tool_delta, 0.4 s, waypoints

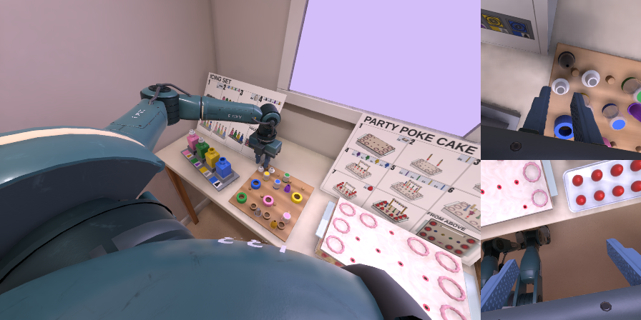R 451 240 -89, 0 100 0, 79 0 -62, 110. L 87 471 440, 0 100 0, 78 0 -62, 27. Base. Head 38 46. Camera 533, 0 72 69, 100 0 0

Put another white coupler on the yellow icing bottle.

R500499500 L500500526500501507500 B500500500 E499500
